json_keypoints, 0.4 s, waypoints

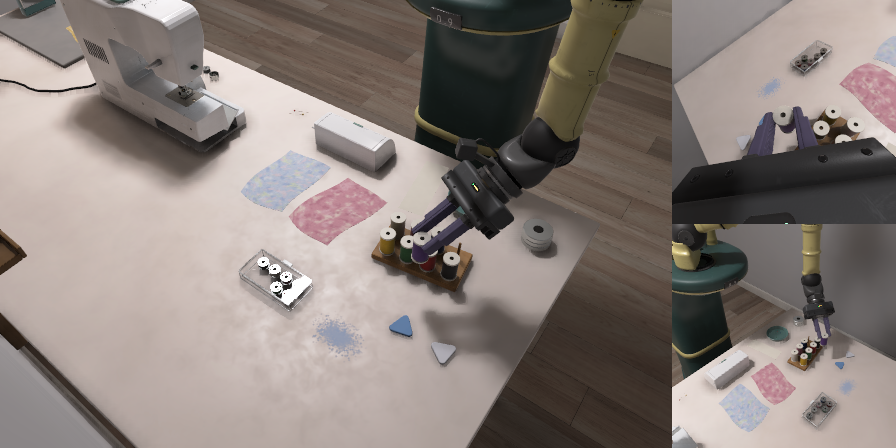R 511 205 881, 66 -43 -61, -55 -83 -1, 26. Camera 992 435 1514, -50 -43 -75, -61 79 -4
{"arm": {"points": [431.0, 256.7, 954.0, 523.5, 224.0, 881.0, 497.9, 185.4, 880.7]}}

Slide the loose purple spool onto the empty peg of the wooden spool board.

{"arm": {"points": [356.4, 287.2, 947.2, 444.6, 246.1, 873.8, 418.8, 212.6, 873.8]}}
